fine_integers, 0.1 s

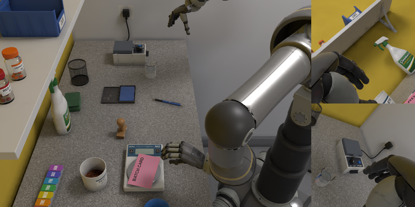R 596 44 273, 0 0 -100, 100 0 0, 81, tips 13 -10 103, 18 89 104, 3 89 105, -11 90 102, -24 88 86. L 249 473 124, 69 40 -60, -59 -17 -79, 26, tips 12 -20 105, 17 -59 105, 4 -58 105, -10 -59 102, -23 -60 92. Camera -151 940 863, 53 -54 -65, -71 -70 0
59604,4416,27274,22207,22219,-12,8060,1253,-1028,10331,1775,8899,10427,331,8948,10526,-1055,8990,10218,-2367,8784,8576,24939,47329,12374,-18694,12789,-4838,2611,1227,-1993,10499,1737,-5889,10492,373,-5840,10517,-1003,-5860,10200,-2327,-6038,9197

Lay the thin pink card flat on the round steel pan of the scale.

59606,4416,27270,22215,22218,-12,8060,1253,-1026,10332,1776,8898,10428,330,8947,10526,-1056,8989,10218,-2368,8783,8577,23927,47948,14756,-18675,12739,-4829,2629,1225,-2005,10499,1665,-5917,10523,377,-5800,10533,-1001,-5850,10195,-2336,-6032,9198
